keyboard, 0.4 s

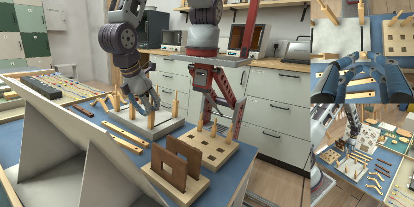R -20 242 571, 30 90 30, 72 0 -70, 12, tips 18 -11 146, 18 16 146, -18 5 143, -18 -5 143. Base. Camera 356, 1 36 93, 100 -3 0

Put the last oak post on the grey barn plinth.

> a1 f1 w2 k1 l1 x12
